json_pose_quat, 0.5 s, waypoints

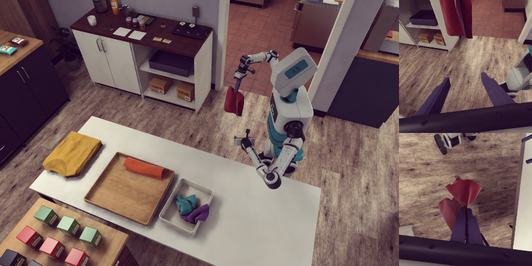R 351 -338 276, 18 19 -97, 56 79 26, 3. L 327 13 132, 3 -77 -64, -100 -5 0, 77. Base. Camera 614 1289 1721, 1 -64 -77, -100 -1 -1
{"right": {"position": [0.351, -0.338, 0.276], "rotation": [0.059, 0.304, 0.944, 0.117], "gripper": 0.003}, "left": {"position": [0.327, 0.013, 0.132], "rotation": [0.294, 0.656, -0.625, 0.306], "gripper": 0.077}, "base": [0.000, 0.000, 0.000]}

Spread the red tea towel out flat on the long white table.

{"right": {"position": [0.351, -0.338, 0.277], "rotation": [0.058, 0.304, 0.944, 0.116], "gripper": 0.000}, "left": {"rotation": [0.293, 0.656, -0.624, 0.307]}, "base": [-0.005, 0.001, -0.216]}
